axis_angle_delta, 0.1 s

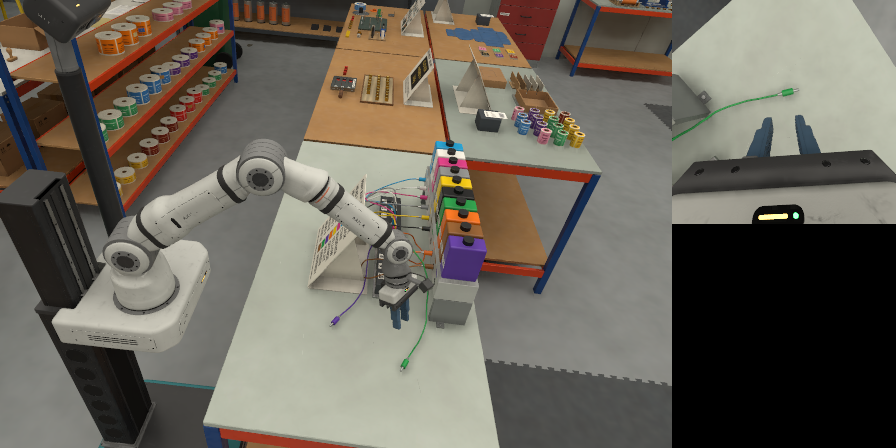R 736 5 140, 20 -19 -96, -57 -82 4, 29. Base. Camera 568 -785 1066, -2 78 -62, 99 8 7

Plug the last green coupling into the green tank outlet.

position: 0.2 -0.5 -0.6; rotation: -0.15 -0.12 -0.98 9.2
base: 0.0 0.0 0.0
